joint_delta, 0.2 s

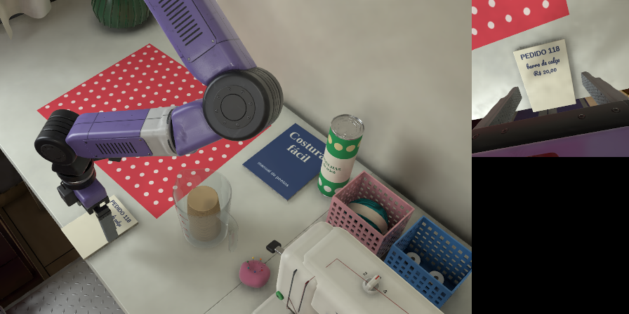R joints 85 62 141 125 -36 -74 -53, 104 -86 53, 0 0 -100, 0 -100 0, 110. Torso joints 609. Camera -41 -705 954, 42 47 -78, 75 -66 0

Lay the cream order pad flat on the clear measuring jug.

R501498501499501499500500
